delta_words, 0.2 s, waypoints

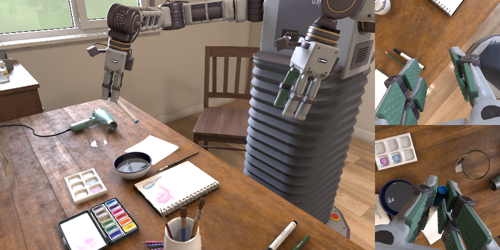R -248 296 830, -29 96 -2, -4 1 100, 13. L 236 246 594, -27 96 -1, -4 -1 100, 45. Camera 535, -1 44 90, 100 2 0

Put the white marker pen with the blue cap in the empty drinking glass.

R left 47 up 6 away 29 ccw 2 tipleft 5 close 12 L near 1 tipaway 0
